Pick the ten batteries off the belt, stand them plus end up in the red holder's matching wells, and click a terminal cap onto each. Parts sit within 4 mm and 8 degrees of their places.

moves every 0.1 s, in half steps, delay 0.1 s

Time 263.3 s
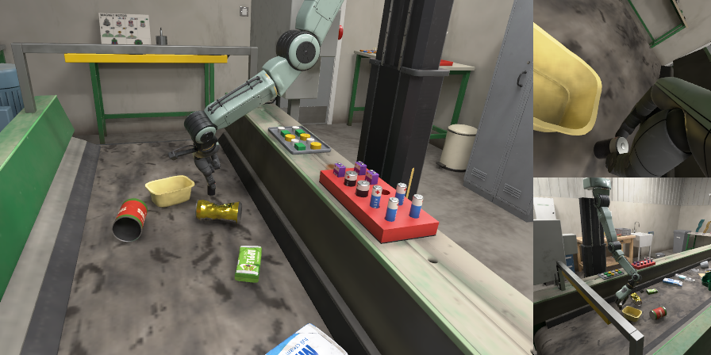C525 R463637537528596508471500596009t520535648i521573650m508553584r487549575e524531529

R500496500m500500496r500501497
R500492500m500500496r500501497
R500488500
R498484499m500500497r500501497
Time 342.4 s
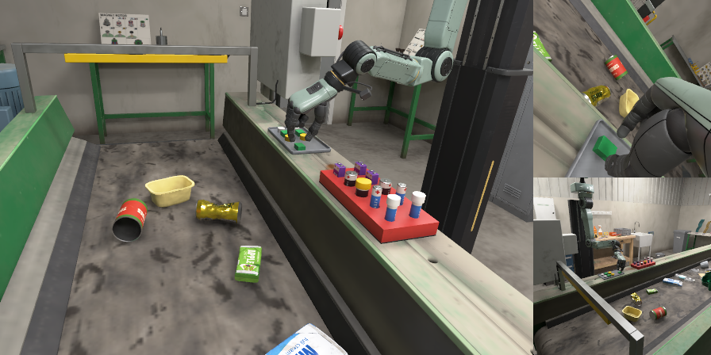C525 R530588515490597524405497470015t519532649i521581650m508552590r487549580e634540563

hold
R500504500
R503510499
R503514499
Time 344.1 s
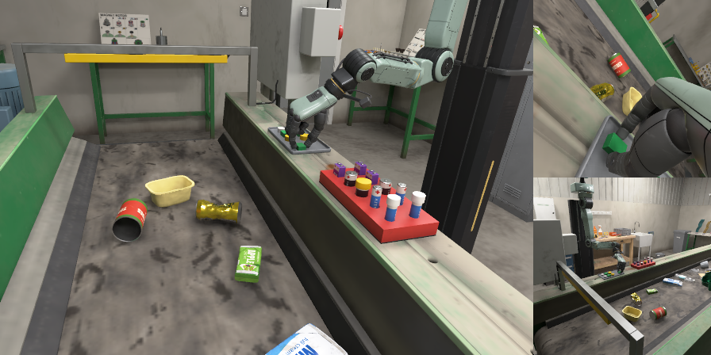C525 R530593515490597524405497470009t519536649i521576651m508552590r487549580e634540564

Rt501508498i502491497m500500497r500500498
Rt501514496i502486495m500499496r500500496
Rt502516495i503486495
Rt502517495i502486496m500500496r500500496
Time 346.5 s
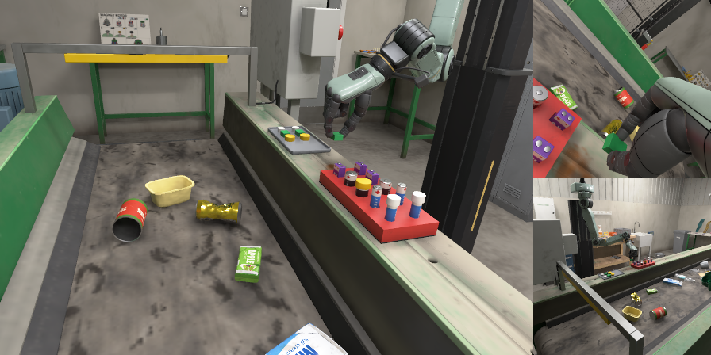C525 R549570471485597518404490474007t519538648i521574650m508553576r487551568e628537544

R539492430496502503500
R541500436
R540510440496500500500
R534516451
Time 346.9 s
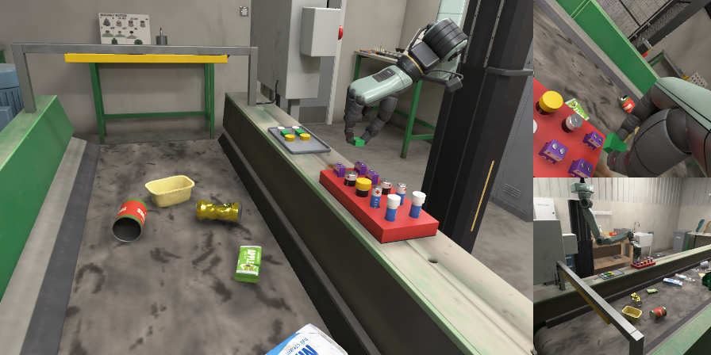C525 R558569456484597516404488475007t519538648i521574650m508553576r487551568e628534535

R529522464
R520526477
R512526486
R506522494
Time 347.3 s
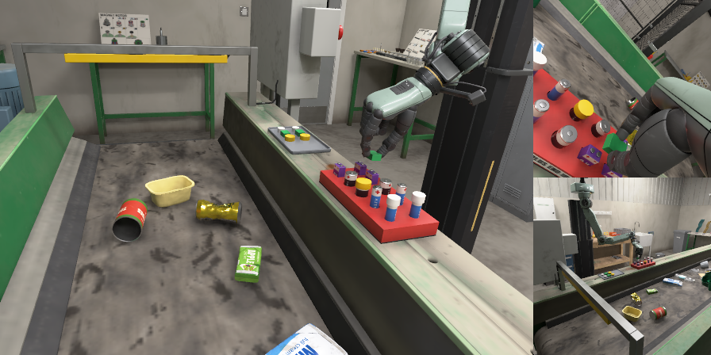C525 R564574449484597516404488475007t519538648i521574650m508553576r487551568e629533532

R500520500
R499516502
R500510500
hold
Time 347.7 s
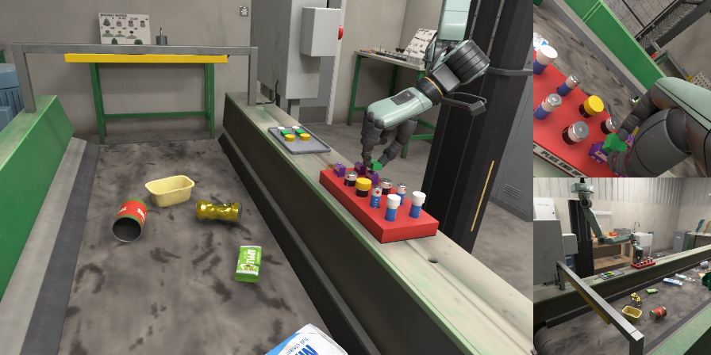C525 R565579448484598515404488475007t519538648i521574650m508553576r487551568e629533532

hold
hold
R502502501503500499500
R502504501504500500500
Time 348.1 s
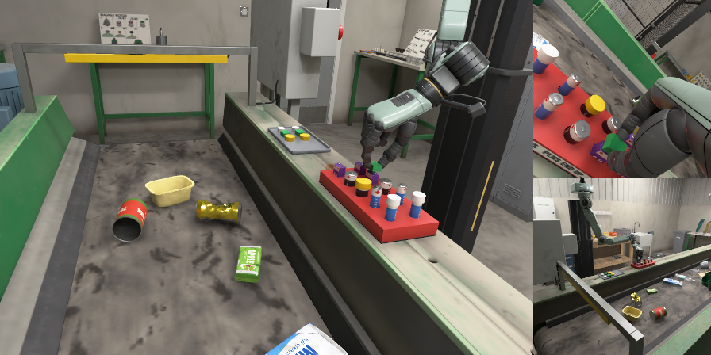C525 R565579448484597516404489475007t519538648i521574650m508553576r487551568e629533532

R502506501
R500506500502500501500
R500504500
R500502500
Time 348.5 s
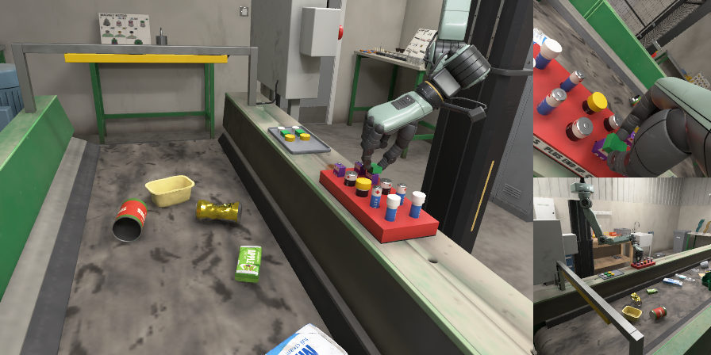C525 R565580448484597518404489475007t519538648i521574650m508553576r487551568e630533532

R500502500
R498502499
R497502496501500498500
R497502496504500497500
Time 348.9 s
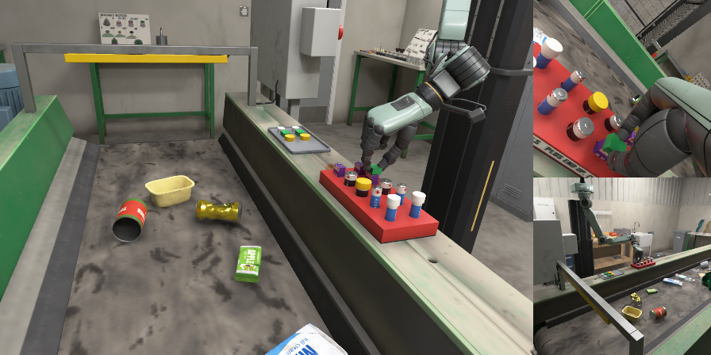C525 R565581448484597518404489475007t519538648i521574650m508553576r487551568e629532531

R499504497506500497500
R499506497507500495500
R499504497507500495500
R498504499507500495500
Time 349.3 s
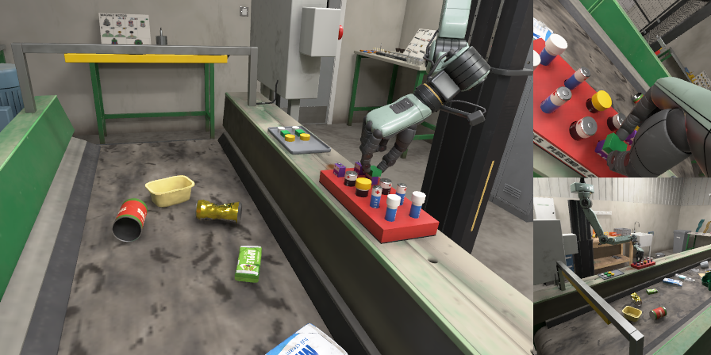C525 R565582448487596523404494474007t519538648i521574650m508553576r487551568e628531528

R500502500505500496500
hold
hold
R500502500501500498500t503516495i502484494m500501499r500501499
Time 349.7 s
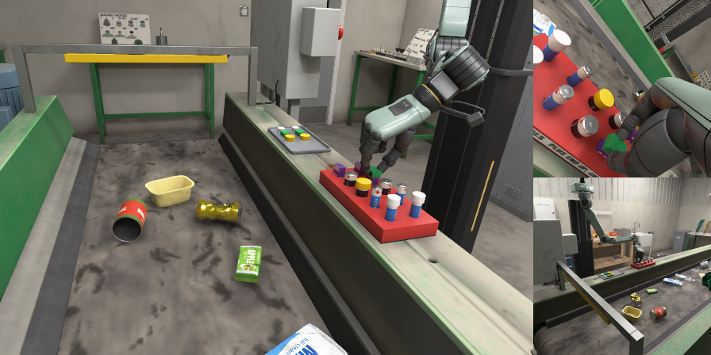C525 R565582448489596525403496474007t519538648i521574650m508553576r487551568e627530526

R500504500t504517495i503483494
R498506499503500499500
R498506499t503518495
R500506500
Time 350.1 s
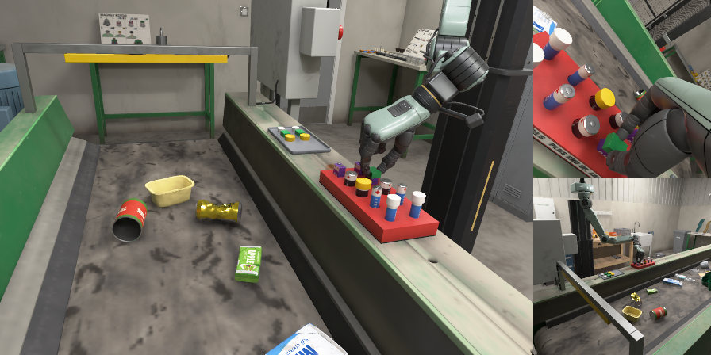C525 R564583448490596527403497474007t520538648i521574650m508554575r487552567e627530525

R502506501
R502508501
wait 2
R500504500t503516495i502484495
R501500503t503515496i502485496
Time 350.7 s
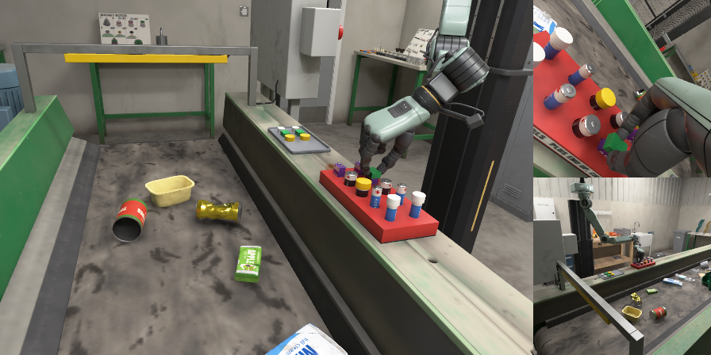C525 R564583448490596527403497474007t520538648i521574650m508554575r487552567e627530525

R501496503t503514496i502486496
R500494500t502513496i502487496
R500494500
R500494500t501512497
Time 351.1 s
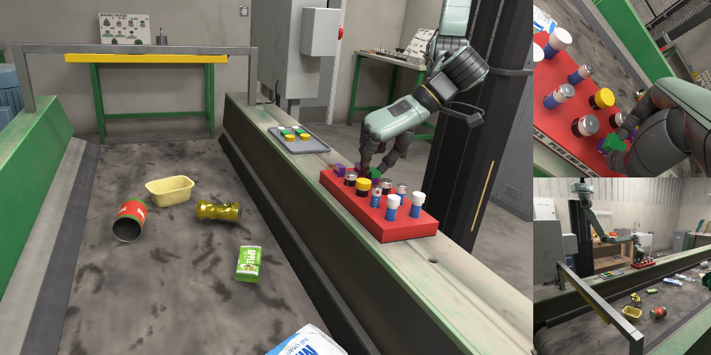C525 R564582448490596527403497474007t521538648i521574650m508554575r487552567e627530525

R500496500i502488496
Rt501512497
Rt501512497i502489497
hold
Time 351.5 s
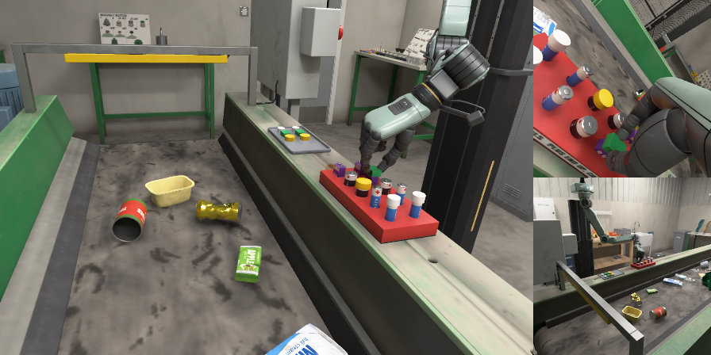C525 R564581448490596527403497474008t521537649i521574650m508554575r487552567e627530525

hold
R502502501
R502504501
R500506500
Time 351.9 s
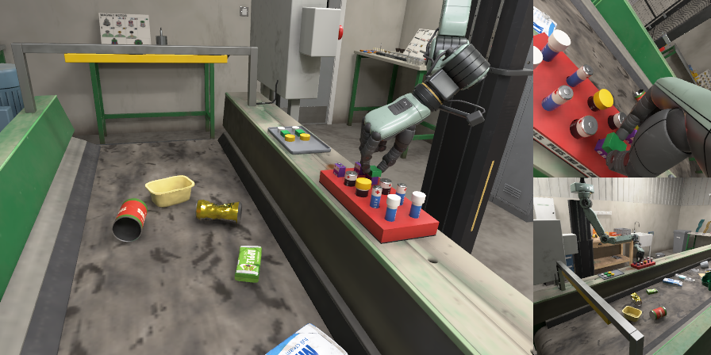C525 R565582448490596527403497474008t521537649i521574650m508554575r487552567e627530525

R500506500t501509498i501491498
Rt500503499i500497499
R499502502t500499500i500500499
Ri500501500
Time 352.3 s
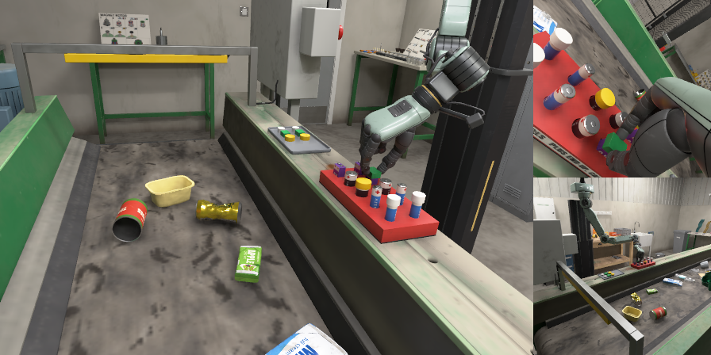C525 R565582448490596527403497474009t520537649i521575650m508554575r487552567e627530525

Rt500499500
Ri500501500
Rt501497500i500502500
Rt501497500i500503500
Rt500498500m500499502r500499502
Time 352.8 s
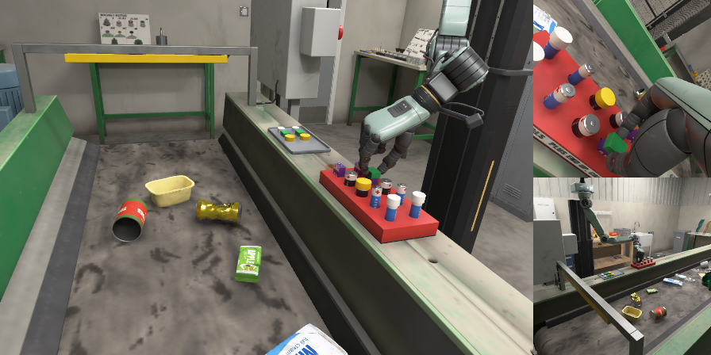C525 R564583448490596527403497474013t520534649i521578650m508554575r487552567e627530526

Rm500499507r500498506
R500498500t499500500i499500500r500499507
R501494498m500500507r500499507
R501490498m500501505r500499506
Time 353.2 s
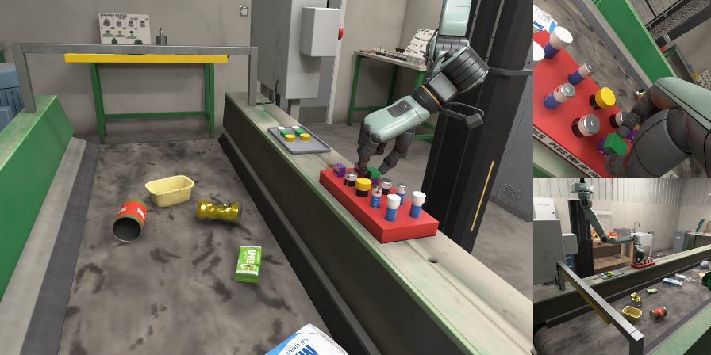C525 R564582448490596527403497474014t520533649i520580650m508553582r487550573e627530525

R500480500r500498505
R501472503m499500503r500499503
R502468501
R502470501m500500502
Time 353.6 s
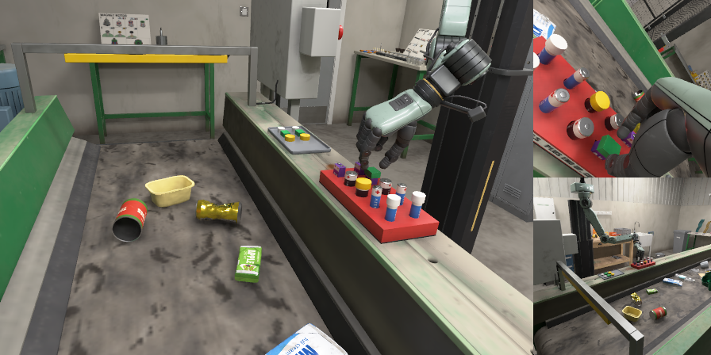C525 R565577448490596526403497474014t520533649i520580650m508553587r487548579e627530525

R500480500m500500502
hold
R500500500
hold
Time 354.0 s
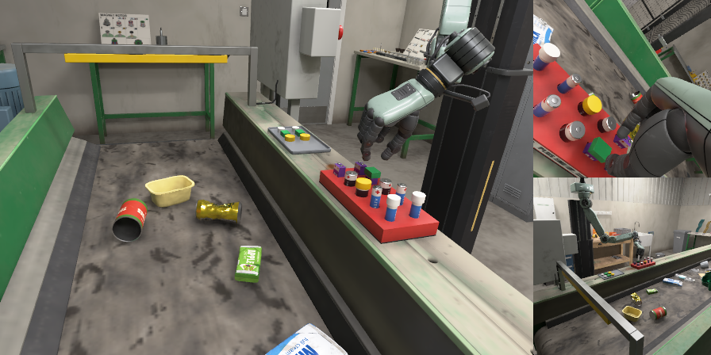C525 R565574448490596527403497474014t520533649i520580650m508553589r487548579e627529525

R499500502
R496496507
R491494516
R481490530501500498500
R473486544500500496500
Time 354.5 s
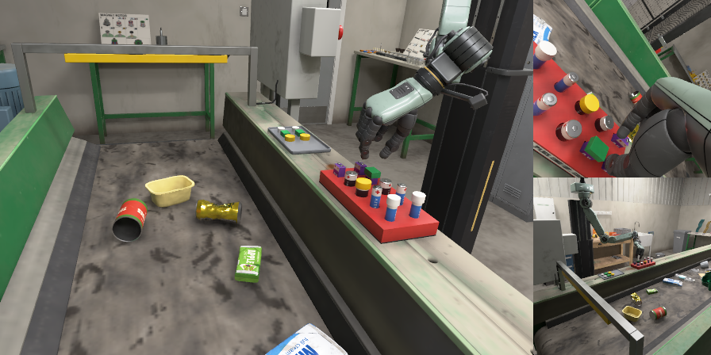C525 R563573451490596527403498474014t520533649i520580650m508553589r487548579e626530527

R466488557500500496500
R461492565502498497500
R461496570502498497500
R462504573502498497500
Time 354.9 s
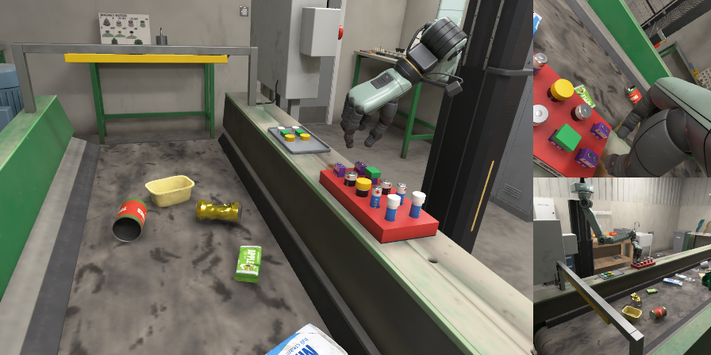C525 R555571463493596527404501473014t520533649i520580650m508553589r487548579e625534536

R460508576502498497500
R458508575500498496500
R459508573
R461508574501498498500
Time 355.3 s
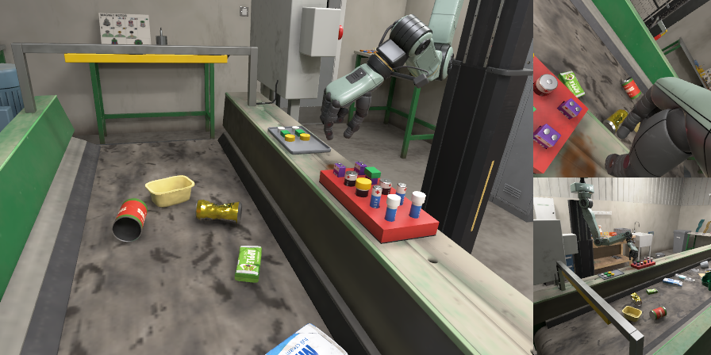C525 R545573482496596527404504472014t520533649i520580650m508553589r487548579e625537546

R465508575
R467508575500498500500
R470512575
R470514575499498502500
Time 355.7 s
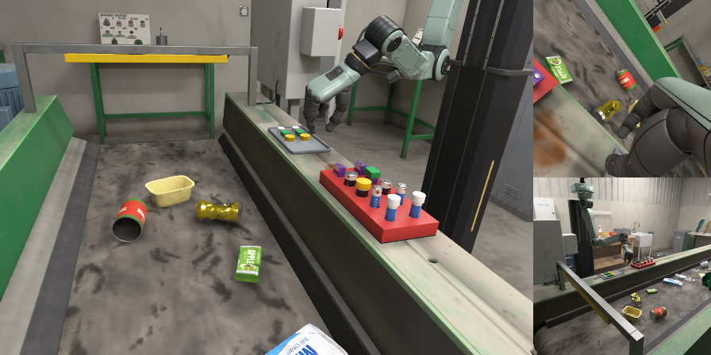C525 R538574497497596527405505470014t520533649i520580650m508553589r487548579e627538554

R470514577
R470512579499500502500
R468508578498500503500
R470506577498500503500
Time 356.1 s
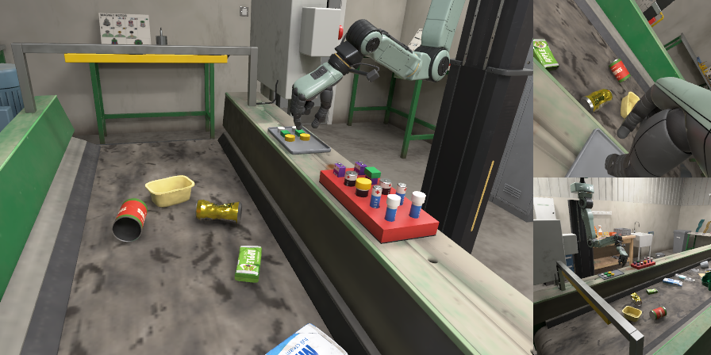C525 R531577514496597526405504469014t520533649i520580650m508553589r487548579e631540561

R473508577498500503500
R477510574500502504500
R478512572499502506500
R478514568
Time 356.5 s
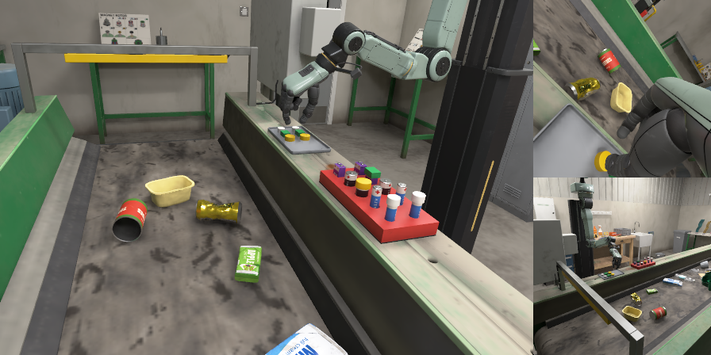C525 R525580533493597524405500469014t520533649i520580650m508553589r487548579e634540566

R484518557500502504500
R490522543502502505500
R494526527
R495528513501500503500
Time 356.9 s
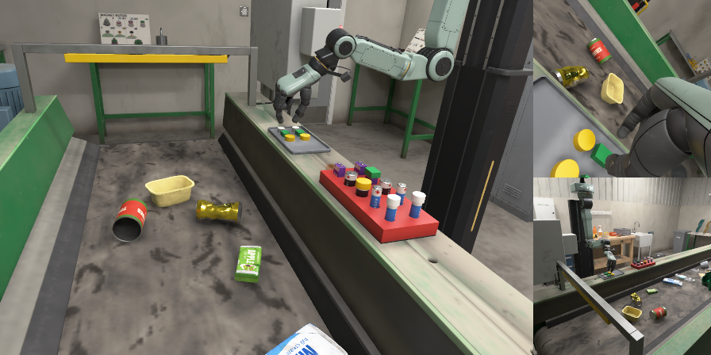C525 R522584543491597524405498470014t520533649i520580650m508553589r487548579e637540567

R497522505
R499512502
hold
R500502500
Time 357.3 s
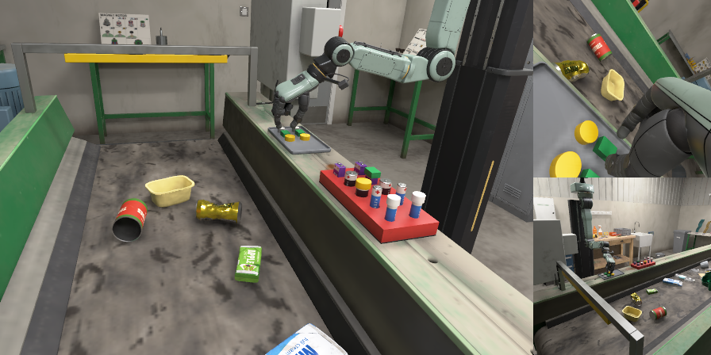C525 R521588544490597524405497470014t520533649i520580650m508553589r487548579e637540567

hold
hold
R500504500
R502510501
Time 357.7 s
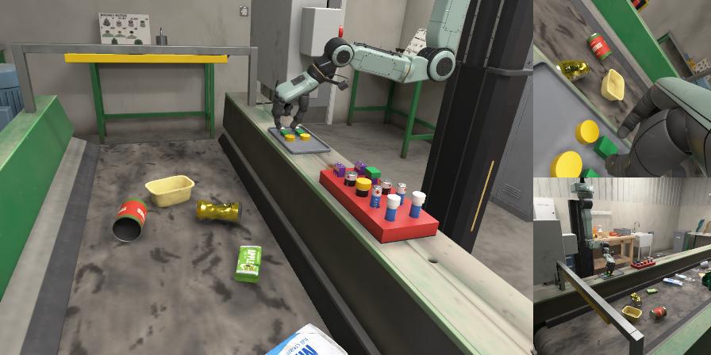C525 R521588544490597524405497470014t520533649i520580650m508553589r487548579e637540567

R502514501
R500514500
R500514500
R500512500
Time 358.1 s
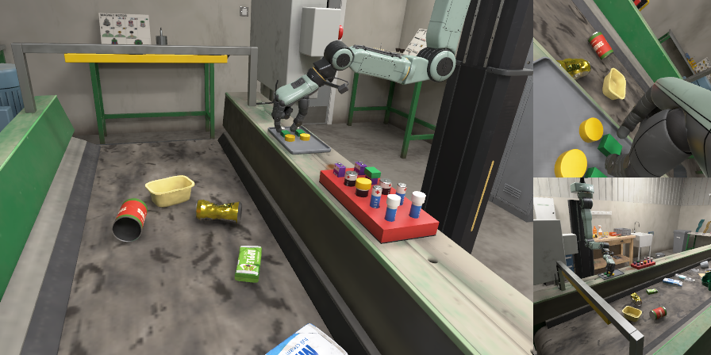C525 R521591544490597524405497470014t520533649i520580650m508553589r487548579e638540568

R499508502
R499506502
hold
hold
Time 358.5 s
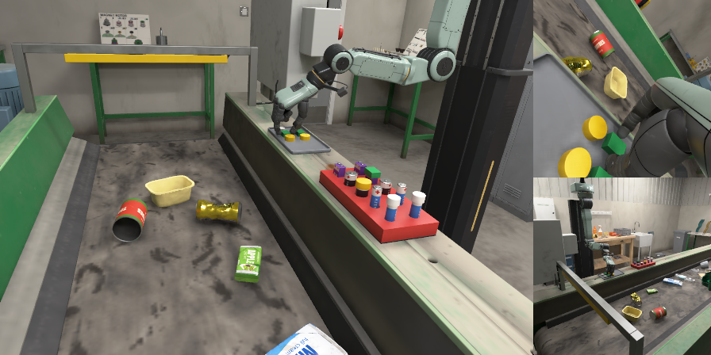C525 R521593544490597524405497470014t520533649i520580650m508553589r487548579e638540568

Rt500502500i501497500
Rt500505500i501493500
hold
Rt500505500i501493500
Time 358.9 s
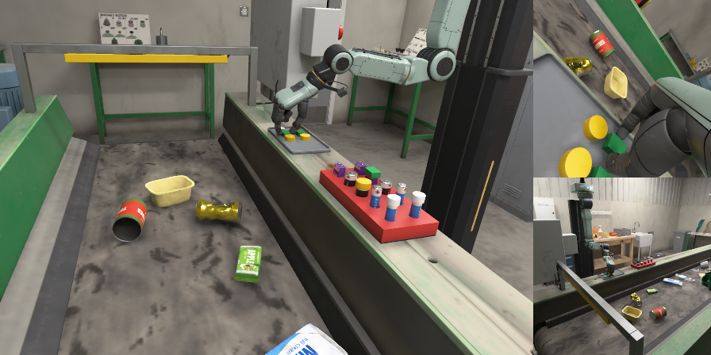C525 R521593544490597524405497470009t520536649i521575651m508553589r487548579e638540568

Rt500504499i500495498
R500502500t501509497i502490496m500499497r500500497
Rt501515495i502485494m500500496r500500496
Rt502516495
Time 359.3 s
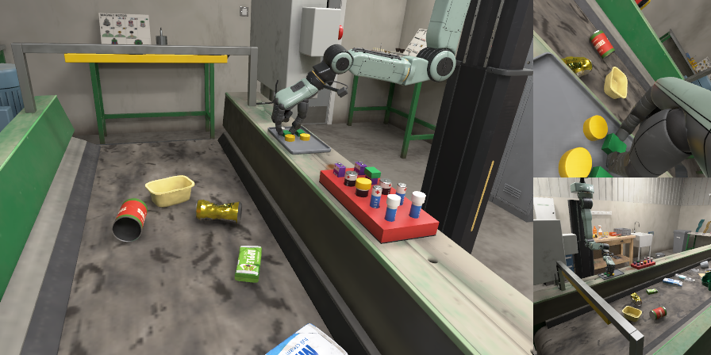C525 R521593544490597524405497470008t519536649i521573650m508553587r487548577e638540568

Rm500500496r500500497
Rt502515496m500500496r500500497
Ri502486496m500500496r500500497
Rm500500496r500501497
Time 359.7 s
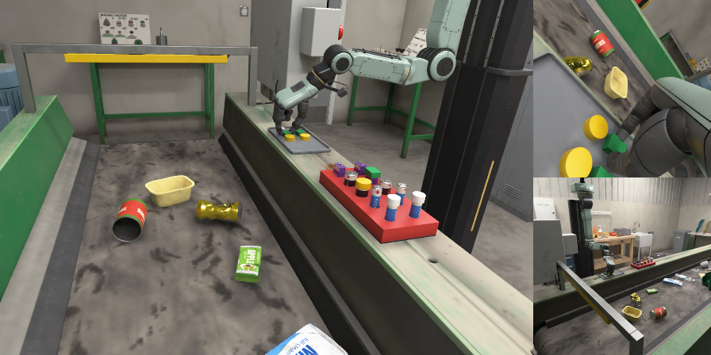C525 R521593544490597524405497470008t519536648i521573650m508553582r487548573e638540568

Rm500500496r500501497
hold
R500496500m500500497r500501497
R500492500
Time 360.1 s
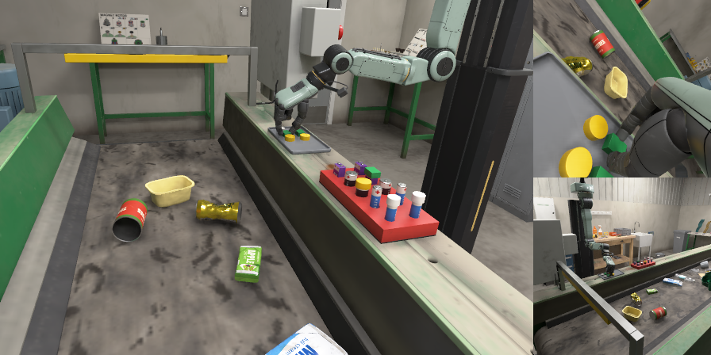C525 R521593544490597524405497470008t519536648i521573650m508553578r487550569e638540568

R500486500
R501480498m500501499r500502499
R505472491
R505466482
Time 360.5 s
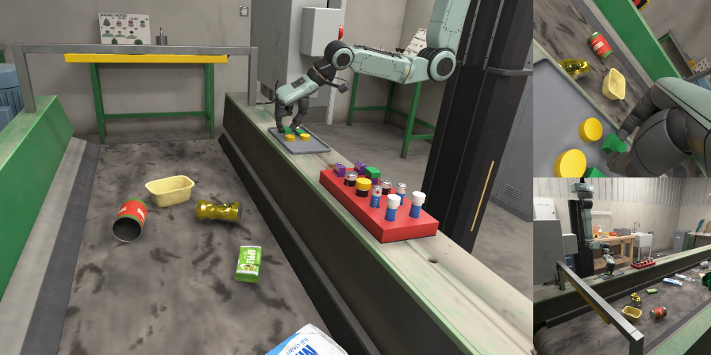C525 R522587543490597524405497470008t519536648i521573650m508554576r487552567e638540568

R509464468
R512464454497500501500
R518466439
R524470429
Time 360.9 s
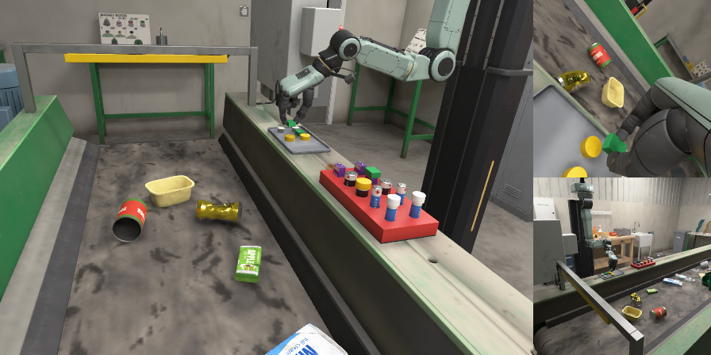C525 R525580534489597523405496470008t519536648i521573650m508554576r487552567e637540567

R529474424498500499500
R530476423
R532478422497500501500
R532480422
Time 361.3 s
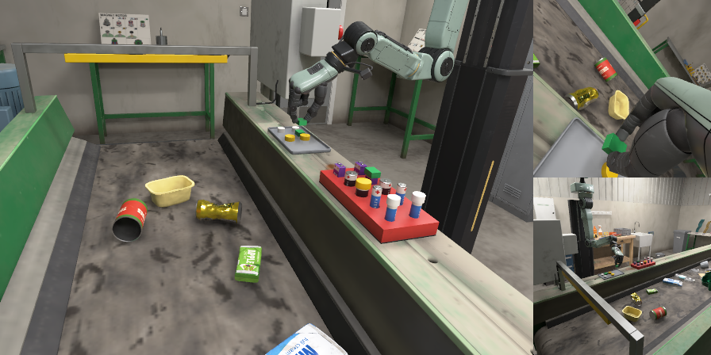C525 R531575516488597522405495471008t519536648i521573650m508554576r487552567e635540564

R532484422496500500500
R535486421496502500500
R537490422497502501500
R538492423497502501500
